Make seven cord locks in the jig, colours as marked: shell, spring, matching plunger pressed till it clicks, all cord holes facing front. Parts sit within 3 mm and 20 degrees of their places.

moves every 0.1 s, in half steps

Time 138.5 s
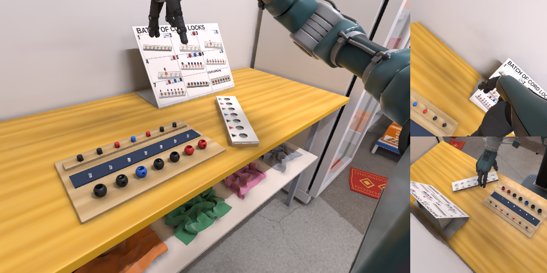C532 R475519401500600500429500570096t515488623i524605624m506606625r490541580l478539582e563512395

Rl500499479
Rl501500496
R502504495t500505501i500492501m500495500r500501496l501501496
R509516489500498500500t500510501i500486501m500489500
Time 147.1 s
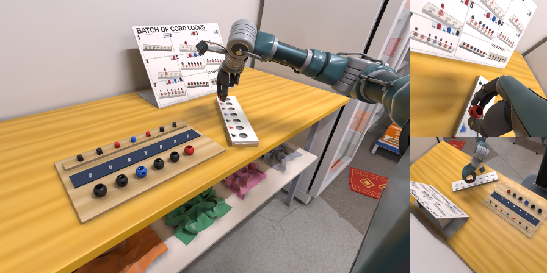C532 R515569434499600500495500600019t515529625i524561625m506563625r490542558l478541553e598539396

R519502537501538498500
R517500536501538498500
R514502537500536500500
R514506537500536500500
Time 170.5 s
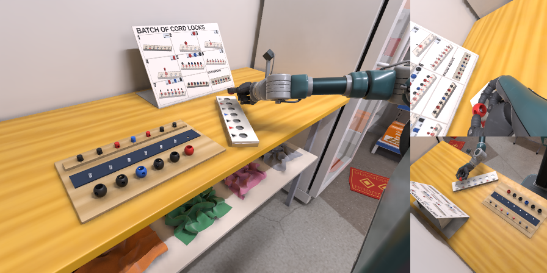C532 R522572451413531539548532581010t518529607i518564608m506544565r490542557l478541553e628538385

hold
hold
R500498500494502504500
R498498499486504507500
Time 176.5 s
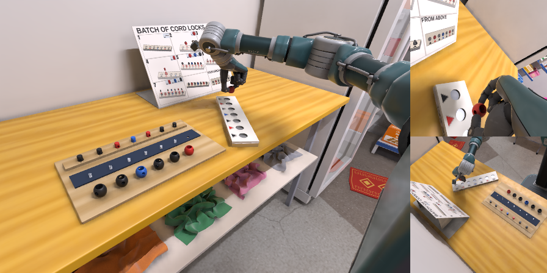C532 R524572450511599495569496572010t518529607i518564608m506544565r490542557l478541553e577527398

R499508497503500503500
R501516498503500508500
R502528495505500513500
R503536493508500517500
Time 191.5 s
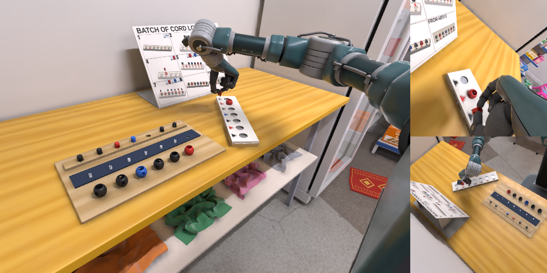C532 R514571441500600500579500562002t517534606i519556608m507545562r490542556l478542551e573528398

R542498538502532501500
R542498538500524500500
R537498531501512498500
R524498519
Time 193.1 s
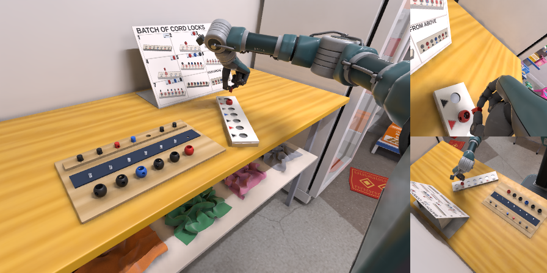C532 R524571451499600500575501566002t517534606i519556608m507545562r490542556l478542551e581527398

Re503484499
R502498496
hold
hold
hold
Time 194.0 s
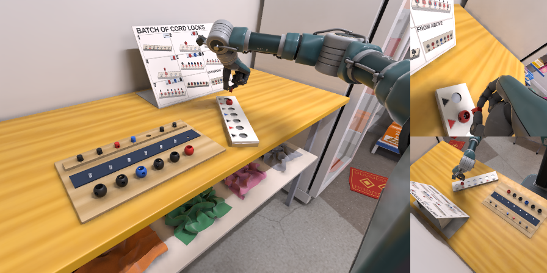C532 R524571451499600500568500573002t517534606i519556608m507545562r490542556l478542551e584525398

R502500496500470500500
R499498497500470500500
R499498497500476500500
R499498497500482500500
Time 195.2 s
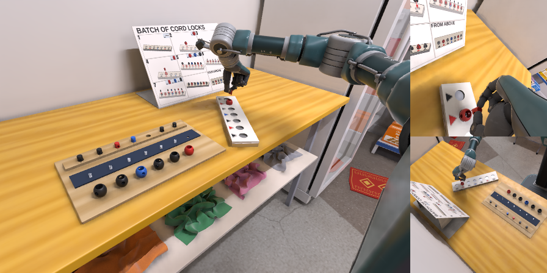C532 R524573451501600499563500578002t517534606i519556608m507545562r490542556l478542551e585526398

R498510495500536496500
R500510496500536496500
R500510496500536496500
R502510496498534495500
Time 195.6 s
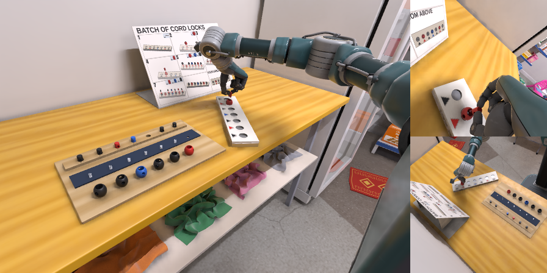C532 R524576450504600498582498558002t517534606i519556608m507545562r490542556l478542551e576527398

R500508496497530497500
R499508497501520498500t501505498i501493496r500501499
R499506497501510498500
R501504498
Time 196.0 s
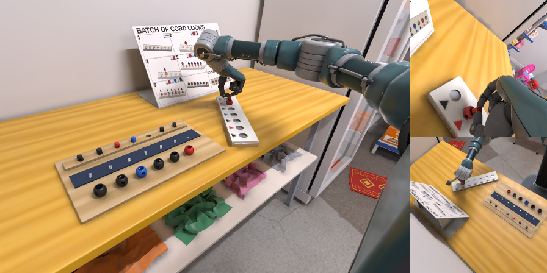C532 R524578450506600496590496544002t517534606i519556608m507545562r490543556l478542551e570529397

Re496466498
Re498464499
Re498464499
Re498464499
Re498464499
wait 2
R501498498
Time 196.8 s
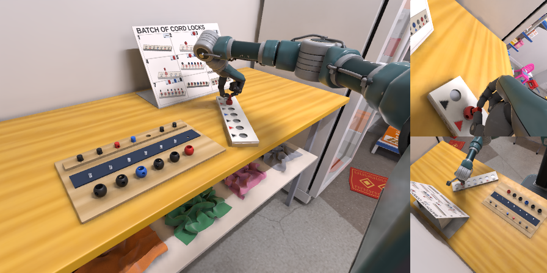C532 R524578450506600496590496544002t517534606i519556608m507545562r490543555l478542550e570529397

R503496499
hold
hold
hold
R502502496e500492500
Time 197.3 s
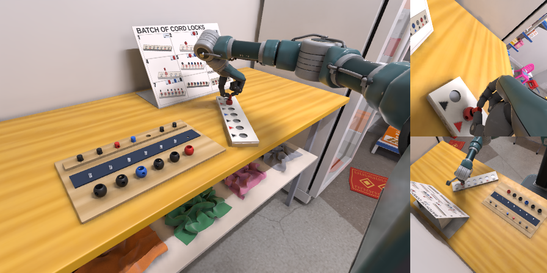C532 R524578450506600496590496544002t517534606i519556608m507545562r490543555l478542550e570529397

R500506496
R499508497
R499510497
R500510496
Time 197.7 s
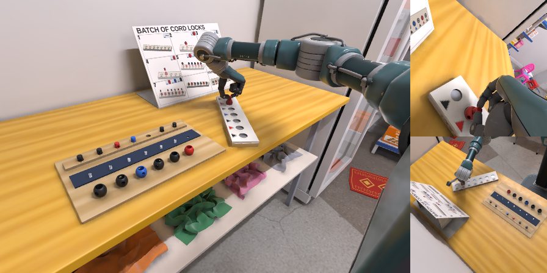C532 R524580450506600496590496544002t517534606i519556607m507545562r490543555l478542550e570528397

R500514496e498498499
R499512497e499496497
hold
R501498498500500500500
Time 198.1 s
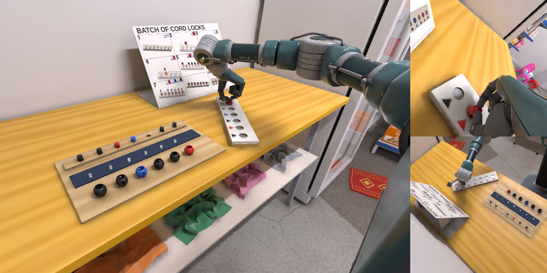C532 R524582450506600497590496544002t517534606i519556607m507545562r490543555l478542550e569527397

hold
hold
hold
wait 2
Ri501494497
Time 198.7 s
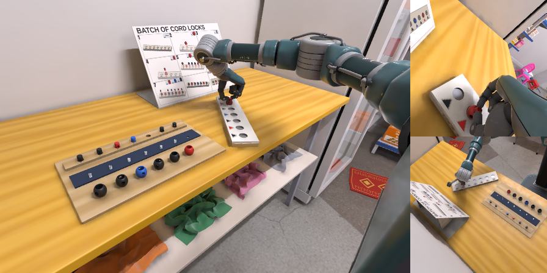C532 R524582450506600496590496544002t517534606i519556607m507545562r490543555l478542550e569527397

Rt501502499i501497499
Rt500499500i500499500
R502498496i500501500
Rt500498500i500502500
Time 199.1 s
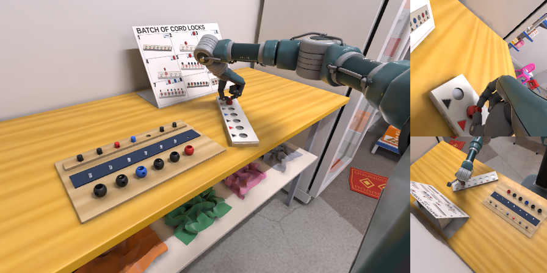C532 R524581450506600496590496544003t517533606i519557608m507545562r490543555l478542550e570527397

Rt500498500i500503500
Rt500496501i500503500
Rt500494501i499507500m500499505r500499502l500499501
Rt500496501m500499506r500498506l501498505
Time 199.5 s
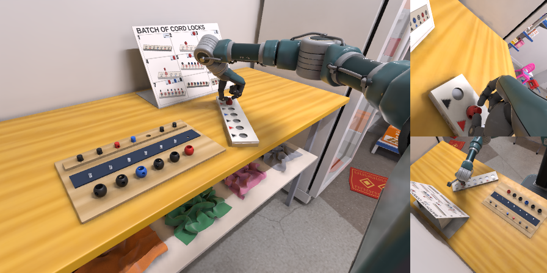C532 R524582450506600496590496544009t517529607i518561608m507545563r490543556l478542551e570527397

Rt500497500i499504500m500500506r500498504l500498504
R499498497m500500506r500499507l501499506
Rt500502499m500500505l500499504
R501496498m500499505r500499504l501500504
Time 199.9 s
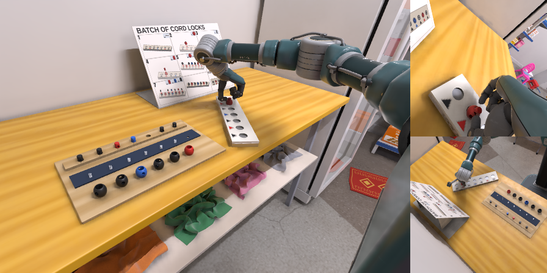C532 R524582450506600496590496544013t517527607i517565608m507544571r490541563l479539557e570527397

R501488498r500500502l500500502
R501476498r500500502
R493464482500496500500l500500501
R481460459499492502500e500428496
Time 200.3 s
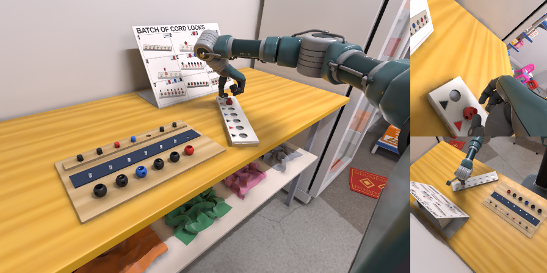C532 R524577449506600496589496545010t517529606i517565608m507543574r490540566l478539559e570525397

R472468440501482503500e505414493
R470478430501472503500e516442494
R467494425499468502500e511468496
R465496426499466502500
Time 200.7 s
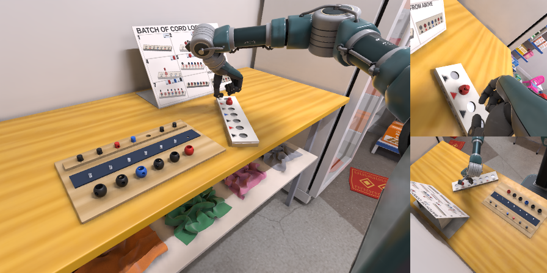C532 R517573435505600498579498561010t517529606i517565608m507543574r490541566l479539560e573511396

R460496426499464502500
R461498429499464502500
R465498430499466502500
R468498429499466502500
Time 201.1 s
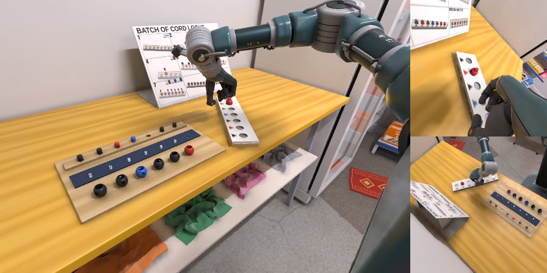C532 R509573420504600499561498580010t517529606i517565608m507543574r490541566l479539560e573509396

R467500426499464502500
R463500425499464502500
R460498426499466502500
R459494425499466502500
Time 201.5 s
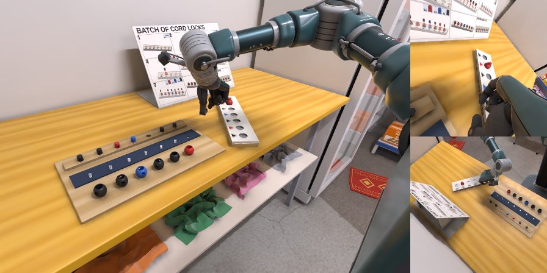C532 R501573404503600500537499593010t517529606i517565608m507543574r490541566l479539560e570507395

R461494429499466502500e476490494
R466498433499464502500e479488493
R466502433499464502500
R463502429499466502500
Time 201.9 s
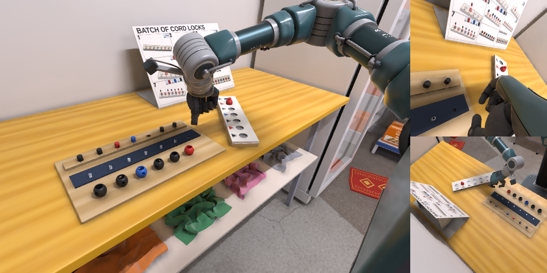C532 R493572389502600500511499599010t517529606i517565608m507543574r490541566l479539560e564505393

R464502428499466502500
R467504426499464502500
R465506426499468502500
R462510427499474502500
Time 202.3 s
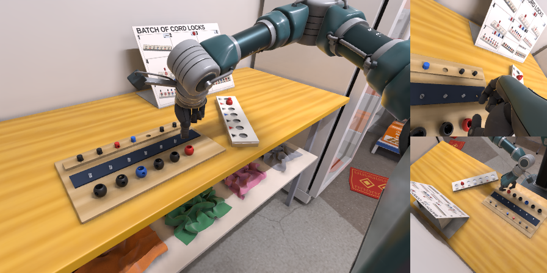C532 R485573374501600500486500599010t517529606i517565608m507543574r490541566l479539560e556505391

R470516443499482502500
R485520465
R496516483
R499506493
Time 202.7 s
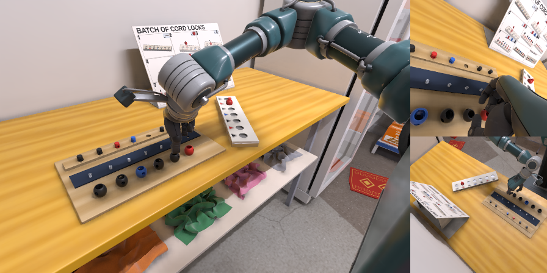C532 R481577365500600500478500597010t517529606i517565608m507543574r490541566l479539560e550507389

hold
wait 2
Rt500499502i500502503m499500501
Rt501492510i499511512m499501513
Rt500478518i500524517m498517537
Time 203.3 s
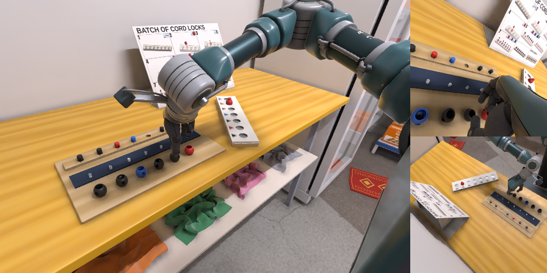C532 R481577365500600500478500597018t518525612i517572616m506543582r490541566l479539560e550507389

Rt499466515i503534512m499540547
Rt500468507i506528504m501555536
Rt498480500i506513500m502548515
Rt498490498i504505499m501528502
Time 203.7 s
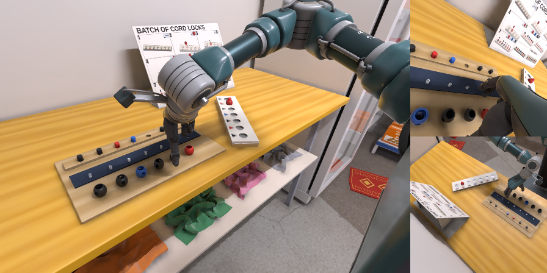C532 R481577365500600500478500598096t517490624i522603625m506599626r490541566l479539560e550507389

Rt498496499i502503500
Rm500504500
hold
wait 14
R499504497t500509501i500492501m500495500
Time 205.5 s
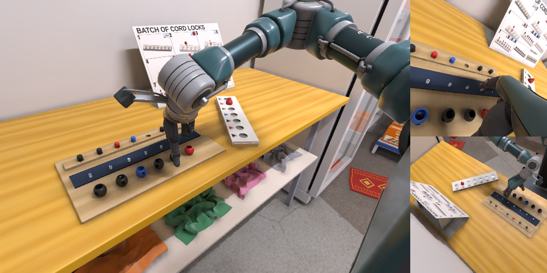C532 R481577365500600500478500598096t515487623i524606624m506606625r490541566l479539560e550507389

R500510496t500515501i500486501m500490500
R500514496t500516501i500485501m500488500
R501514498t500513500i500488500m500488500
R501512498t500513500i500488500m500488500
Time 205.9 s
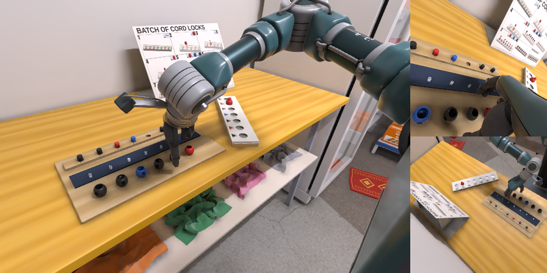C532 R480580365500600500478500597073t515504624i524590625m506594625r490541566l479539560e549508389

R501512498t500514500i500488500m500488500
R499514497t500514500i500488500m500488500
R499514497i500493500m500488500
Rt500502500i500495500m500490500
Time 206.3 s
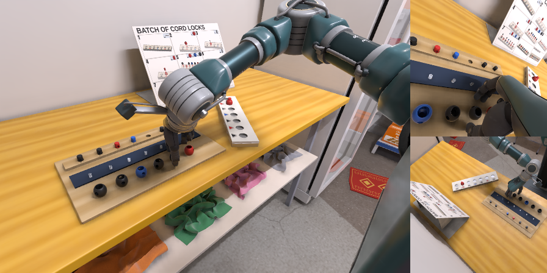C532 R480583365500600500478500597043t515520624i524576625m506579625r490541566l479539560e548510389

Rt500501500i500496500m500495500
Rt500499500i500499500m501500500
Rt500505499i500497499m500499499r500500499l500500499
Rt500503500i500496500m500495500r500499500l501500500
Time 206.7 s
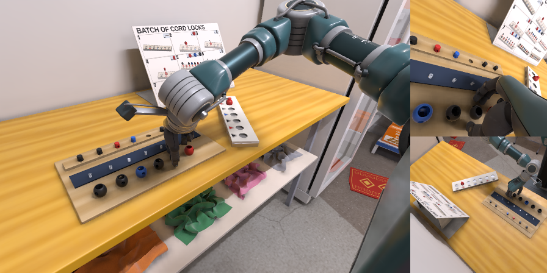C532 R480583365500600500478500598038t515521624i524573625m507575625r490541566l479539560e548510389

R501500498t500504500m500495500
Rt500503501i500497501
Rt500503500i500495500m500495500
Rt500504500i500495500m500495500r500501500
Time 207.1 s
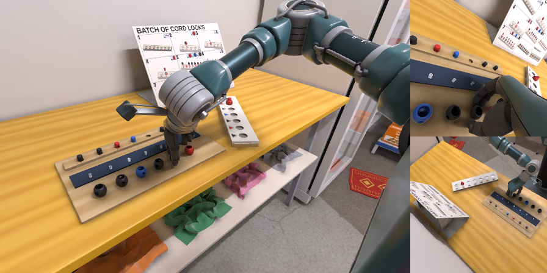C532 R481583365500600500478500598029t515525624i524568626m507569625r490540566l479539560e548510389

Rt500505500i500494500m500495500
Ri500495500m500495500
Rt499501500i500494500m500495500
Rt500502499i500498499m500499499
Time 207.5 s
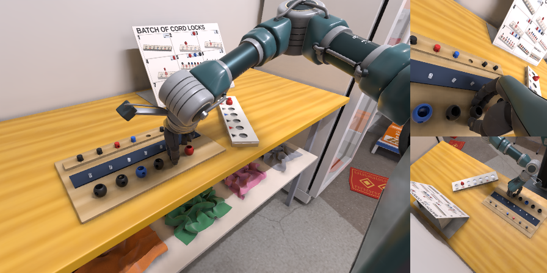C532 R481583365500600500478500598021t515527625i524563626m506564626r490540566l479539560e548510389

Rt500507498i499497499m500499499r500500498l500500499
Rt501510498r500500497l500500497
Ri499497499m500498499
Ri500496499m500497499r500500497
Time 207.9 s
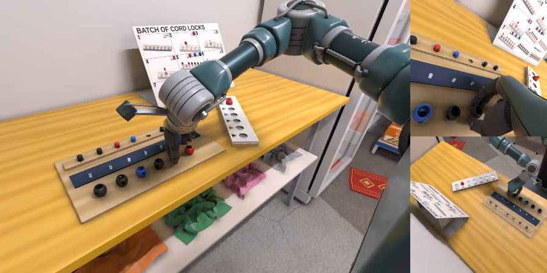C532 R481583365500600500478500598020t515529624i524563626m507564625r491540564l479539557e548510389

R499496497t501507499i500495499r500500497l500500498
R502484496l500500498
R504468500500498500500r500500497l500500498
R510448517t501507498r499500497l500501498
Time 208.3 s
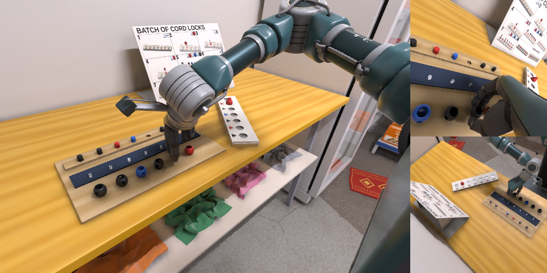C532 R481580365500600500477500597020t515529625i524563626m507564625r491540561l479539555e550508389

R515436540500496500500
R527448562500492500500
R538470578500488500500r500501499l500501498e594492524
R543486586500486500500e597498518
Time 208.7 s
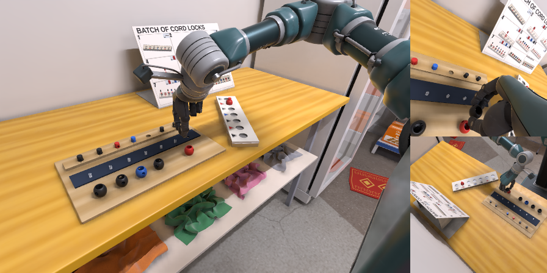C532 R487570378500600499472500596020t516529624i524563626m507564625r490540558l478541553e565504393

R540494589502486501500e596508516
R538498593502486501500i499495498r500502499
R539502596501486498500
R542502595500486500500
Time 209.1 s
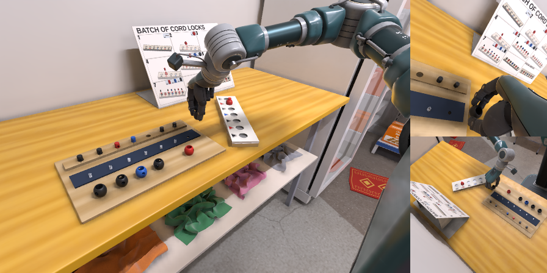C532 R495569399500600500462500592020t515529624i524563625m507564625r490542557l478541552e585507396

R541500592502486501500
R544496594502486501500
R544494594500486500500
R541496590500486500500
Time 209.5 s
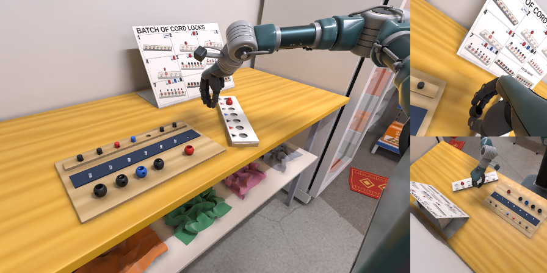C532 R505569420500600499452501588020t515529624i524563625m507564625r490543557l478541552e600512395

R538498589502486501500e538510493
R540498589502486501500
R541498590502486501500
R541504590502488501500
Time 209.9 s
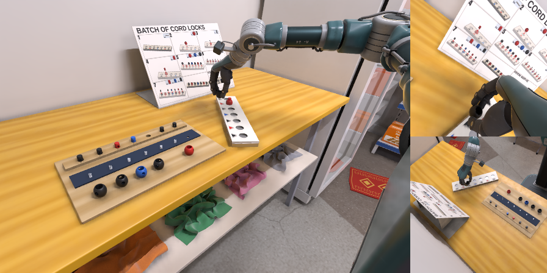C532 R513569441500600499442501582020t515529624i524563625m507564625r490543557l478541552e607514394

R539508591502488501500
R537524584502488501500
R532536571502492501500
R521538542
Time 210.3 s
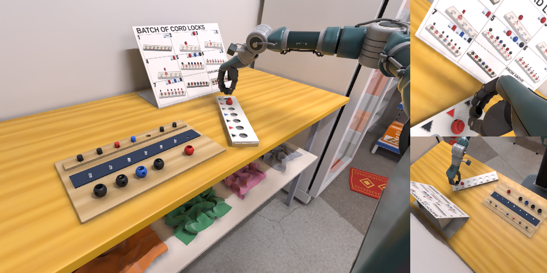C532 R521574459500600499436500577020t515529624i524563625m507564625r490543557l478541552e606518395

R506530511
R501516498
hold
hold
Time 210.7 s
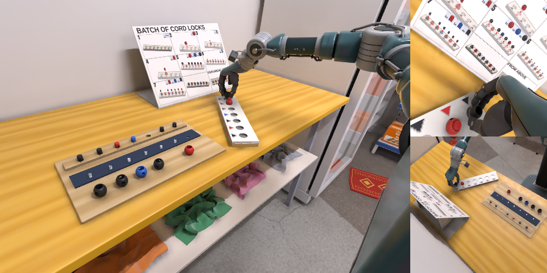C532 R522579461499600500436500577020t515529624i524563625m507564625r490543557l478541552e606520395

hold
hold
R500498496
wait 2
R501504498500496500500
R500508500500492500500
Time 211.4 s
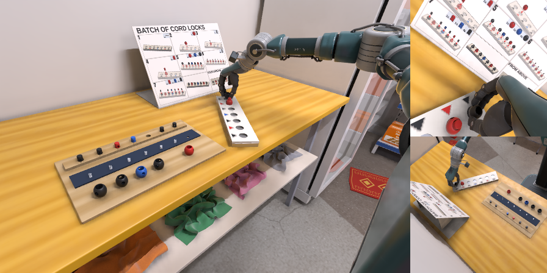C532 R522579461500600500435500576020t515529624i524563625m507564625r490543557l478541552e606520395

R500510500
R499508497
hold
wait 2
Rt501504499i499498499m500499499
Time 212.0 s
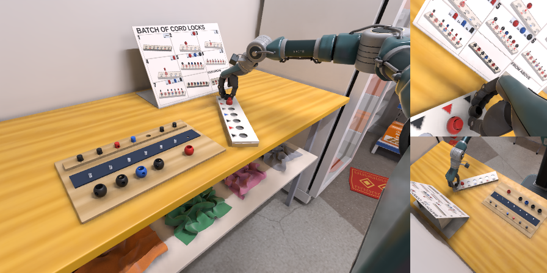C532 R522581462499600500434500575020t515529624i524563625m507564625r490543557l478541552e605521395

Rt499500500i500499500m500499500
Rt500499500i500501500m500501500
Rt500498500i500502500m500502500
Rt500498500i500503500m500503500
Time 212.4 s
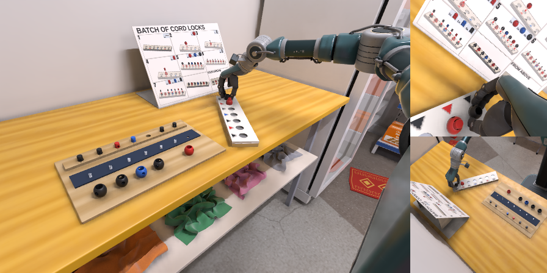C532 R522581462499600500434500575023t515527625i524564625m507565625r490543557l478541552e605521395

Rt500497500i500503500m500503500
Rt500498500i500504500m500503500r500499502l500500501
Rt500499500l500500503
Rr500497504l500499503
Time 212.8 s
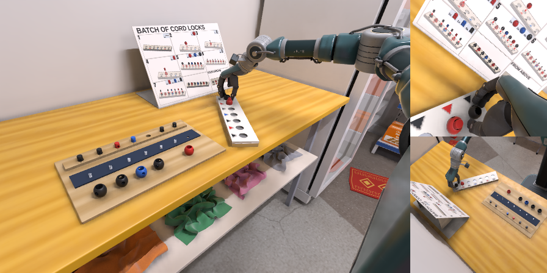C532 R522581462499600500434500575029t515525624i524568625m507568625r490542559l478541553e605521395

Rr500497504l501497504
Rr500498504l501498503
R500496496l501499503
R502486496r500500502
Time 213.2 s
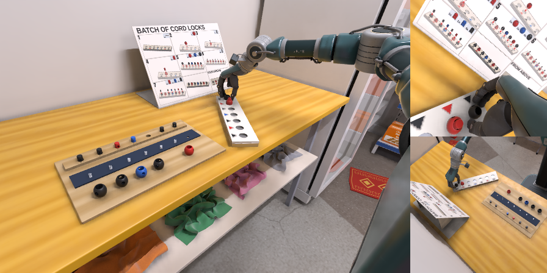C532 R522581462499600500434500575029t515524624i524569625m507568625r490539563l479539557e605521395

R502472496r500500502l500500502
R495460482e503482497
R481454459r500501501
R466458433r500501501l500500501
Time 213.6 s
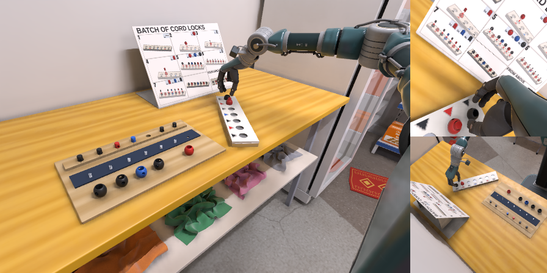C532 R521573458499600500434499575029t515525624i524569625m507568625r490539565l479539559e607517394

R454472410
R450484400500502500500
R452494396
R452498396498502499500e481486503
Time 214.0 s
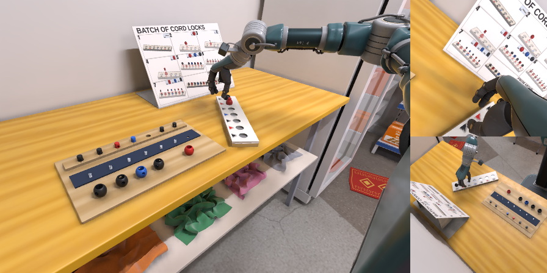C532 R511569437499600501434499575029t515525624i524569625m507568625r490540566l478539560e607515394

R453500399e474482504
R452500400
R450500400500502500500
R449502397
